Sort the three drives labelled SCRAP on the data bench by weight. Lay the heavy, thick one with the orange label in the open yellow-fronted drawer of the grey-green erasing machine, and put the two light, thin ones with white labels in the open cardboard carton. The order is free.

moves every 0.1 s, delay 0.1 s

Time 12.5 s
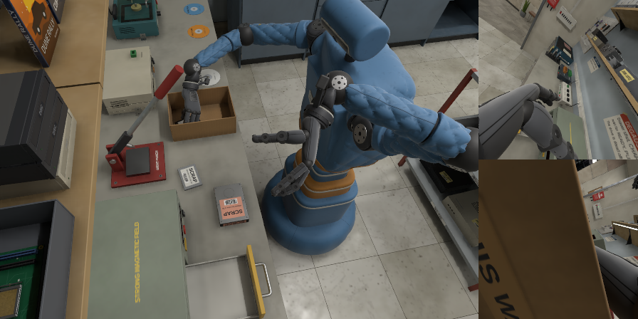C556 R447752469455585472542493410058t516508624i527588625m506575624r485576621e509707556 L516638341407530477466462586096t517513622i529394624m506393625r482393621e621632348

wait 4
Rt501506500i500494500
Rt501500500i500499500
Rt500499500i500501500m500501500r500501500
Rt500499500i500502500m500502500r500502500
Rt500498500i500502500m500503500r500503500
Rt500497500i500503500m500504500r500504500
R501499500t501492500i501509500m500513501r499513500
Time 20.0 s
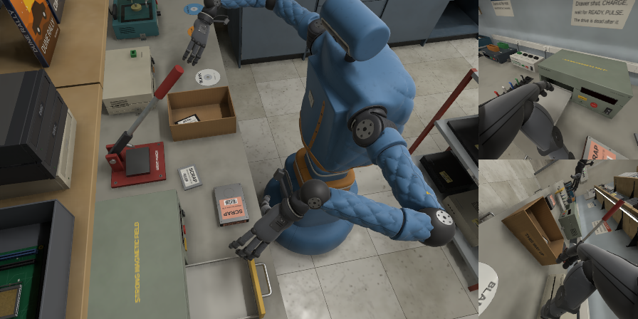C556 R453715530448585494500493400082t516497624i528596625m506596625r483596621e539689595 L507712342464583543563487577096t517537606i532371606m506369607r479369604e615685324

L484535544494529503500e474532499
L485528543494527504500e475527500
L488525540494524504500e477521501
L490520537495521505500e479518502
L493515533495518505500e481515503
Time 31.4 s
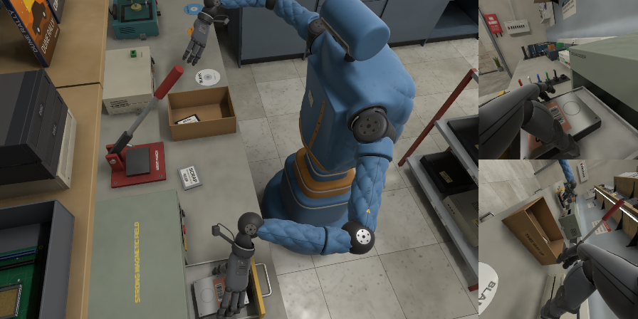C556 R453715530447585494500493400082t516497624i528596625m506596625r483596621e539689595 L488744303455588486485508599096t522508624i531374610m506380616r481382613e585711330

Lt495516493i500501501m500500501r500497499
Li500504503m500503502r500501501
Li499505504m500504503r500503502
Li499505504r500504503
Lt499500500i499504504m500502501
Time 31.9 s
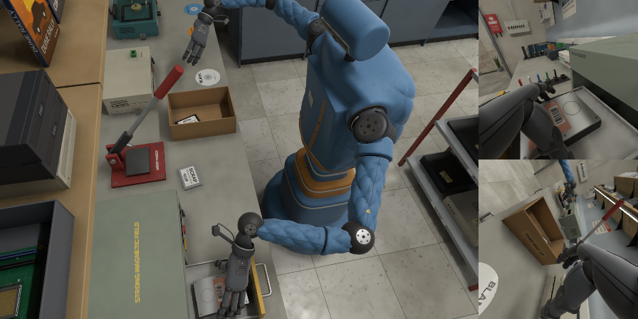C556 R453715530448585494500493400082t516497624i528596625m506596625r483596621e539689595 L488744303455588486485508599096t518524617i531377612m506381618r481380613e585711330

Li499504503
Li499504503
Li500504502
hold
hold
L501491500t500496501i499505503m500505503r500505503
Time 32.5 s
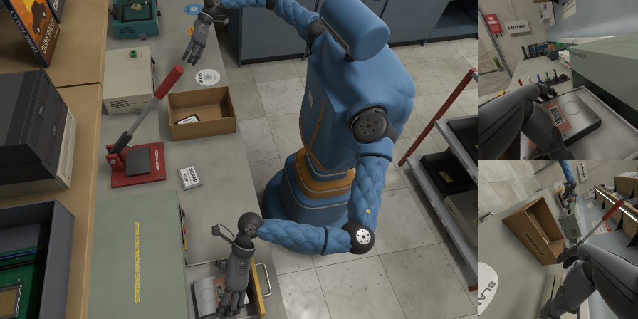C556 R453714530447585494500493400082t516497624i528596625m506596625r483596621e539689595 L488744303455588486485508599096t517523617i530384617m506383618r481383615e585711330

L501483500t500490504i499510506m500511506r501510506
L501472500t500490505i499510506m500508504r501511506
L502464503t500491504i499510505m500496498r501511504
L505460512499502498500t500496502i499511503r500496498
L508463522498506496500t500493502i499509501
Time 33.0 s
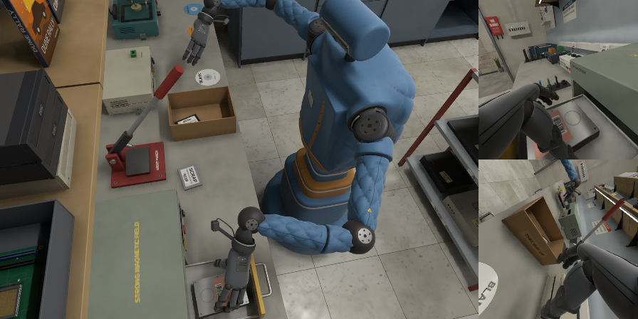C556 R453714530447585494500493400082t516497624i528596625m506596625r483596621e539689595 L488731304455588486486508599096t517513622i529396624m506387621r482396621e584707329

L504473536497509493500t500499500i500502501m500501501r500501500
L498483546496512491500t500493501i500503501m500506502r500499500e484492503
L492490551495513489500t500504499i500502500m500503501r500501501e477487505
L490493551495513489500t500499501m500506503r500503501e475483506
L488495552495514490500t500496501m500510504r501511502e472481509
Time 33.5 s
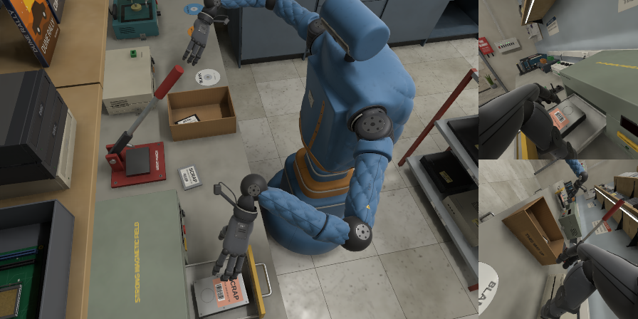C556 R452715530448585494500493400082t516497624i528596625m506596625r483596621e539689595 L488721326467593487507516598096t517509623i528404626m506388621r482390619e576700330

L487497551495514490500m500511503e471481511
L486499551496513489500m500510501e467478515
L486500551496513489500t500492501i500504500m500503500r500504500e466476518
L485501550495513490500t500478501i499512501m500505501r500502500e468475520
L484503549495513490500t499500500i501500500m500502500e466475525
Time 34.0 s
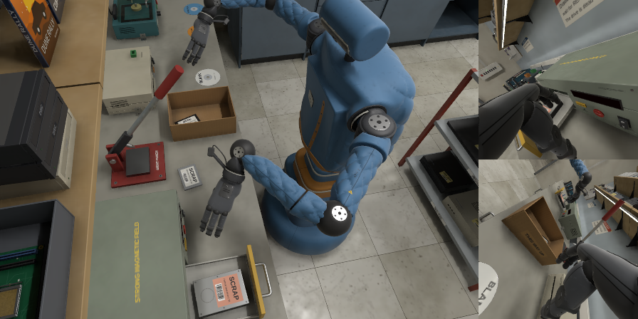C556 R452715530448585494500493400082t516497624i528596625m506596625r483596621e539689595 L481721354482597484536521591081t517500624i528406625m506400624r483402621e559687338

L483504549496513489500t500507499i500495500m500503500e467472529
L483506549496513489500i501492499e467478533
L482507548495513490500
L481511547495514490500
L480514545496514490500
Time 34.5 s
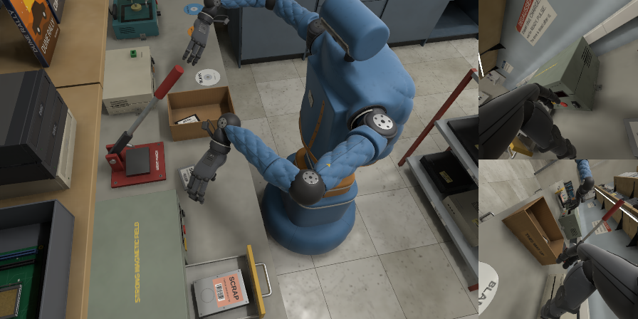C556 R452715531448585494500493400082t516497624i528596625m506596625r483596621e539689595 L471725381498597477561520577083t517503624i528403625m506403624r483403621e541679357

L480517543496513490500
L480521539496513490500
L480523533495513490500
L483524522495513491500
L487522512496512492500
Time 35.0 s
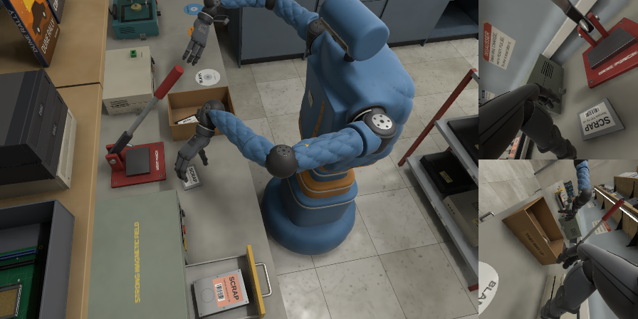C556 R452715531448585494500493400082t516497624i528596625m506596625r483596621e539689595 L460736402510594467581511557084t517503624i528403625m506403624r483403621e530683377

L492517504497509494500
R502498499 L496510500498506497500
L499504499500503499500
hold
L501499499
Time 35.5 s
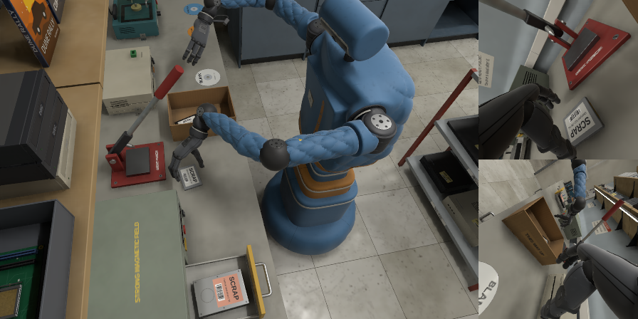C556 R453715531447585493500493400082t516497624i528596625m506596625r483596621e539689596 L456743404514591461588506546084t517503624i528403625m506403624r483403621e529685381

hold
hold
hold
L502499499
L502499498
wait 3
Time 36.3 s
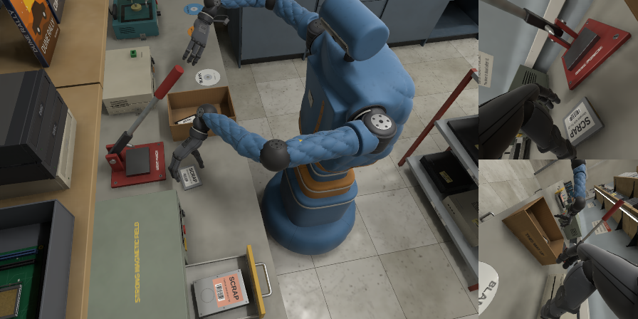C556 R453715531448585493500493400082t516497624i528596625m506596625r483596621e539689595 L456743404514591462588506546084t517503624i528403625m506403624r483403621e529686380

L501504499
L501509499
L502513499
L502515499
L501516499
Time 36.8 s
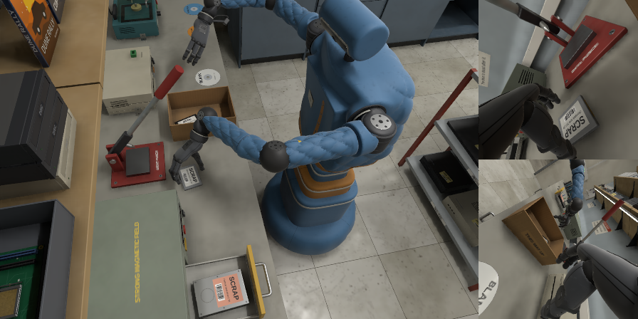C556 R453715531448585493500493400082t516497624i528596625m506596625r483596621e539689595 L456749404514591462588506546084t517503624i528403625m506403624r483403621e529689381

L501513499500500500500
L502509499
L502505499
hold
hold
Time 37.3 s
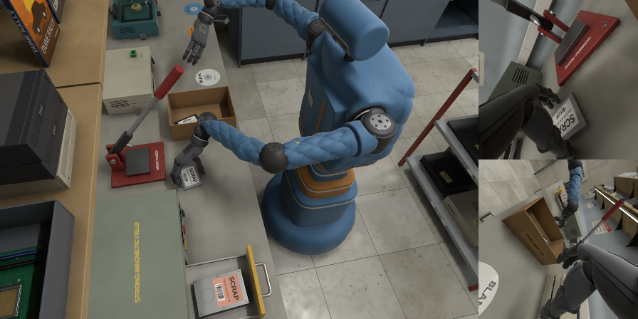C556 R453715531447585493500493400082t516497624i528596625m506596625r483596621e539689595 L456753404514591462588506547084t516503624i528403625m506403624r483403621e529691382

Lt501499500i500503500m500503500r500502500
Lt501493500i499509500m500509500r501508500
Lt501489500i499512500m500512500r501511500
Lt501488500i499512500m500512500r501511500
Lt501488500i499513500m500512500r501512500
Lt501493500i499508500m500512500r501512500
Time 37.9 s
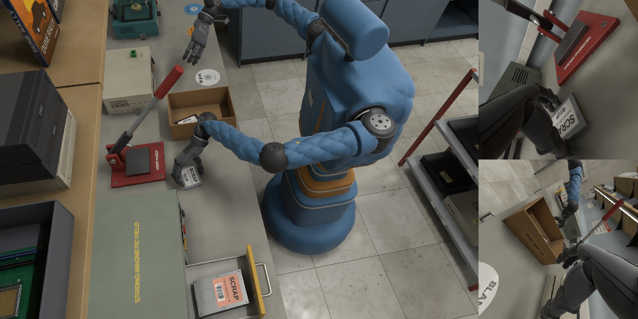C556 R453715531447585493500493400082t516497624i528596625m506596625r483596621e539689595 L456753404514591462588506546066t515497623i527413625m506416625r484415621e529691382

Lt502497500i500501500m500500499r500505500
Lt502492501i500502500m500500499
Lt502486501i500504500m500501499
Li500506500m500503500
Lt502486500i499507500m500504500
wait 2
L502497498
L502491499500501500500
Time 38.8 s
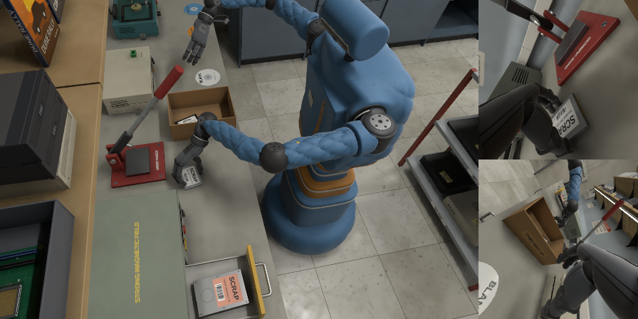C556 R453715531447585493500493400082t516497624i528596625m506596625r483596621e539689595 L456753404514591461588506546064t515495624i527414625m506416625r485421621e529691382

L502480500500505500500
L503472503500509500500
L504465508500514500500
L505462513500517500500
L506463520501518500500
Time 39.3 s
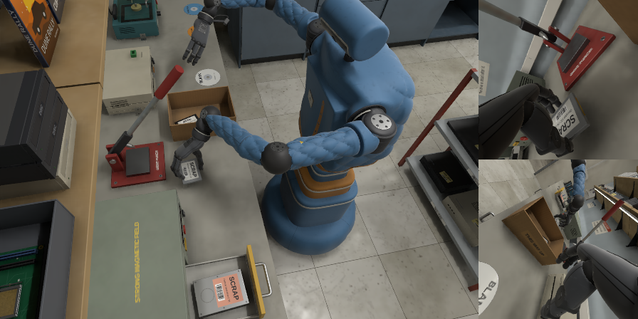C556 R453714531447585493500493400082t516497624i528596625m506596625r483596621e539689596 L457740407507591459595506531063t516495624i527414625m506416625r485421621e531681376

L508467526501517500500
L509471531500517500500
L510475534500518499500
L510479537500518500500
L511483538500517500500t500488500m500505499e497496510
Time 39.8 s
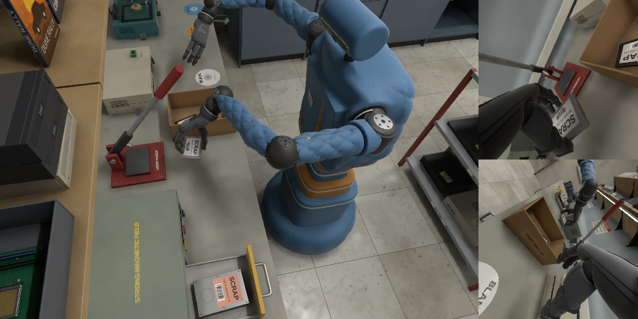C556 R453715531448585493500492400082t516497624i528596625m506596625r483596621e539689595 L460725423494591460600506497063t516495624i527414625m506416625r485421621e532673376

L511487539500517500500
L511490540501518500500
L511492541501518500500
L512495540500518500500
L512498540500518500500
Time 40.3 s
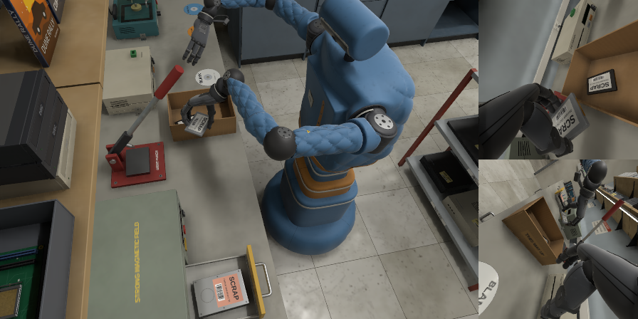C556 R453715531448585493500493400082t516497624i528596625m506596625r483596621e539689595 L465719444482591463594506467063t515495624i527414625m506416625r485421621e530671381

L511499540501517500500
L511502540501517500500
L511504539500518500500
L510506534500518500500
L508507529501517500500
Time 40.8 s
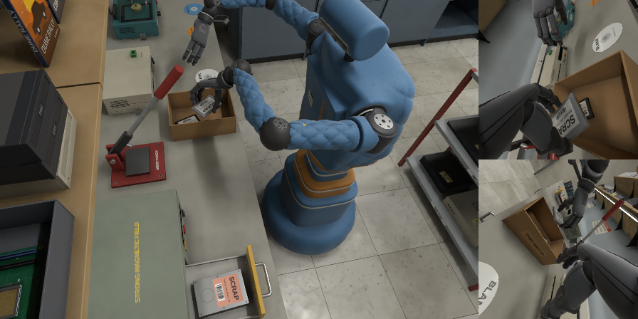C556 R453715531448585493500493400082t516497624i528596625m506596625r483596621e539689595 L471721469470591472575505434063t515495624i527414625m506416625r485421621e528673391

L507508522501517500500
L506507516500516500500
L505505510500512500500
L503503507501507500500
L502501503501503500500
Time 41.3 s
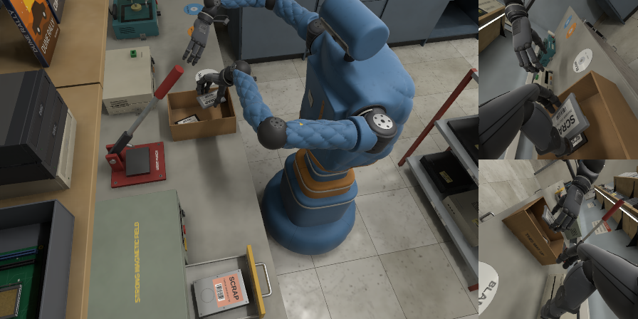C556 R453715531448585493500493400082t516497624i528596625m506596625r483596621e539689595 L473725479464591481556505417063t515495624i527414625m506416625r485421621e527676393

hold
hold
hold
L502505499
L502513499
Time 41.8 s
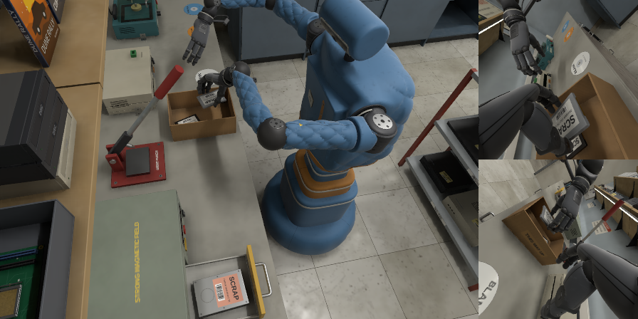C556 R453715531447585493500493400082t516497624i528596625m506596625r483596621e539689595 L473727480463591483554506416063t515495624i527414625m506416625r485421621e527678393

L502520499
L502523499
L502526499
L501527499
L501526499
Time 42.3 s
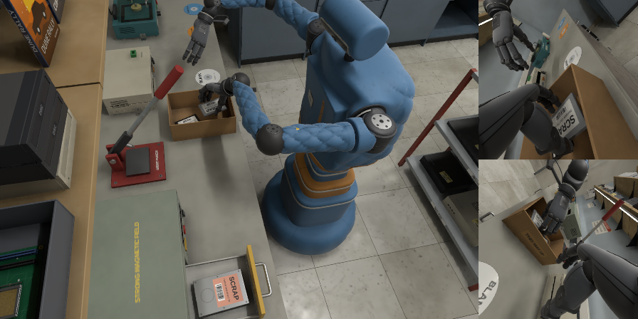C556 R453715531448585493500493400082t516497624i528596625m506596625r483596621e539689595 L474741480463591483554506416063t515495624i527414625m506416625r485421621e526685393

L502524499
L502520499
L501515500
L501510500
L502505499
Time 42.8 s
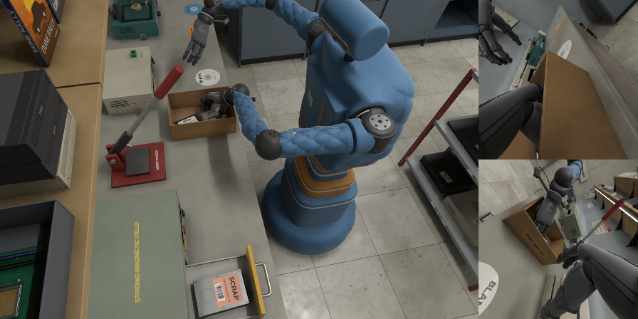C556 R453715531448585493500493400082t516497624i528596625m506596625r483596621e539689595 L474751480463591483554506416063t515495624i527414625m506416625r485421621e526692394

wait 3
L501499499t501494500i500504500m500503499
Lt499500500i500501500m500501500
Lt500501500i500499500m500499500r500499500
Lt500501500i500498500m500498500r500498500
Lt500502500i500497500m500497500r500497500
Lt500503500i500497500m500496500r500496500
Lt501508500i501492500m500489500r499487500
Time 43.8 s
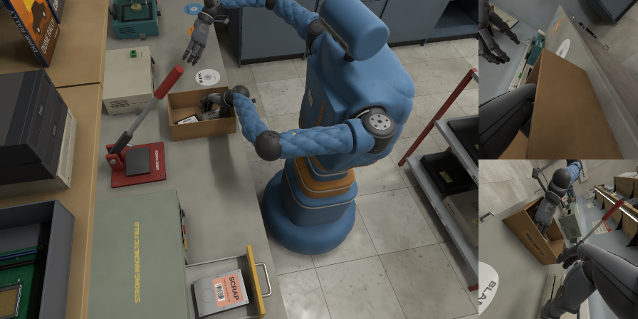C556 R453715531448585493500493400082t516497624i528596625m506596625r483596621e539689595 L474752480463591483554506416069t515498623i527411625m506414625r484419621e526692394

Lt501506500m500490500r499485500
Lt502503500
hold
L501495499e500502500
L501488499
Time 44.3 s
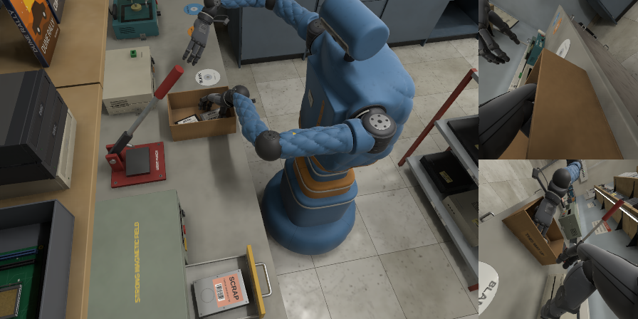C556 R453715531448585493500493400082t516497624i528596625m506596625r483596621e539689595 L474752480463591483554506416083t517503624i528404625m506404625r483404621e526692394

L501478499
L501467500
L502458499
L503451498
L506451492500499500500
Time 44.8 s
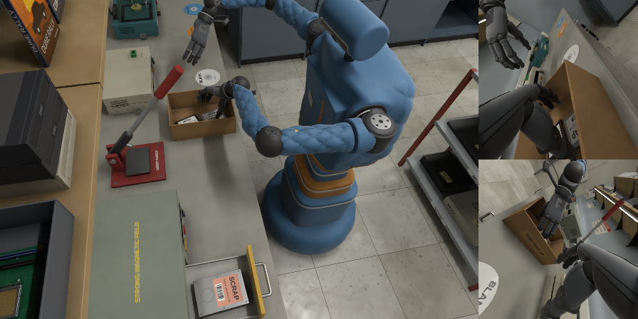C556 R453715531447585493500493400082t516497624i528596625m506596625r483596621e539689595 L474736479463591483554506416083t517503624i528404625m506404625r483404621e527681392

L513456480500497500500
L520462469500496500500
L524469464500496500500
L525474463500496500500
L524478463500496499500
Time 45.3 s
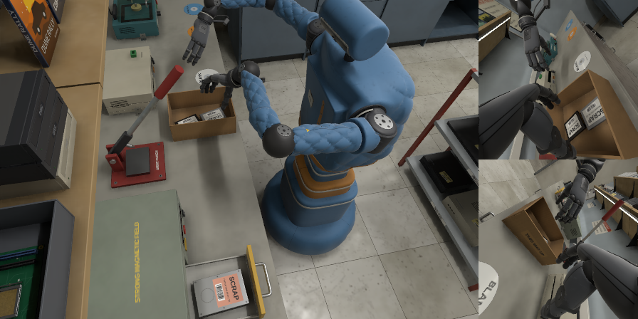C556 R453715531447585493500492400082t516497624i528596625m506596625r483596621e539689595 L482715466464591481558506419083t517503624i528404625m506404625r483404621e533669377

L521482467500496499500
L518486472499495499500
L514489479499496500500
L509493487500498500500
L505495492
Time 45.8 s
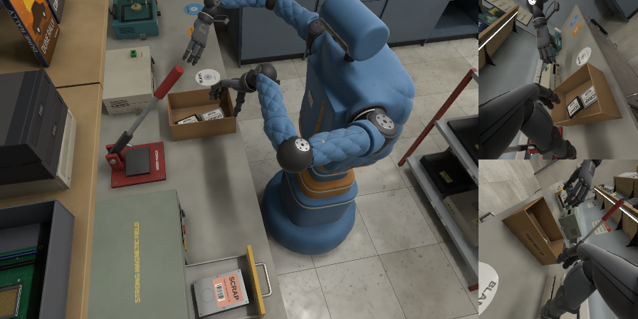C556 R453715531447585493500492400082t516497624i528596625m506596625r483596621e539689595 L492707451465591478564506423083t517503624i528404625m506404625r483404621e539665365

L503497496
hold
hold
L501499499500499500500
hold
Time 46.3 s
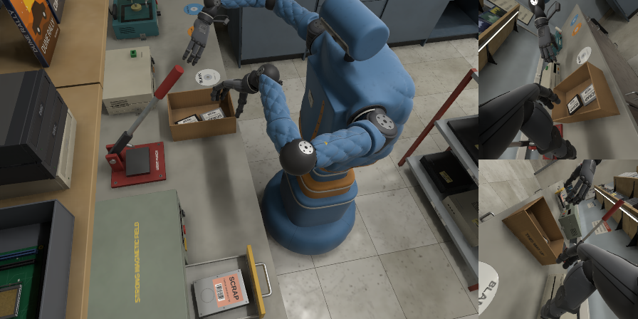C556 R453715531448585493500493400082t516497624i528596625m506596625r483596621e539689595 L492707449466591478564506424083t517503624i528404625m506404625r483404621e540665364

hold
hold
hold
hold
hold
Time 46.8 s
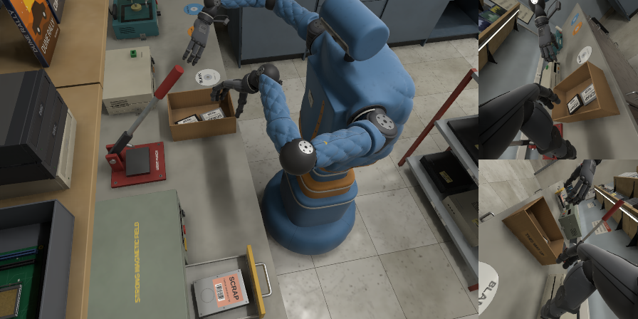C556 R453715531447585493500493400082t516497624i528596625m506596625r483596621e539689595 L492707449466591478565506424083t517503624i528404625m506404625r483404621e540665364

hold
hold
hold
hold
hold
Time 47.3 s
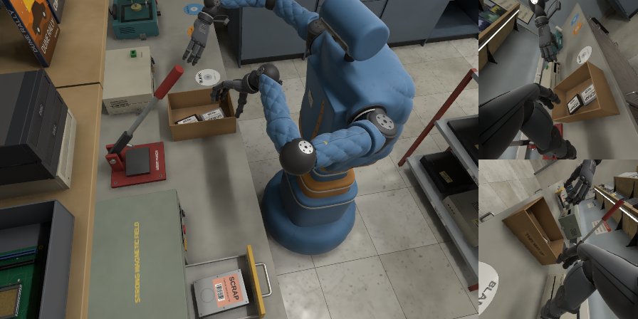C556 R453715531447585493500493400082t516497624i528596625m506596625r483596621e539689595 L492707449466591478565506424083t517503624i528404625m506404625r483404621e540665364

done
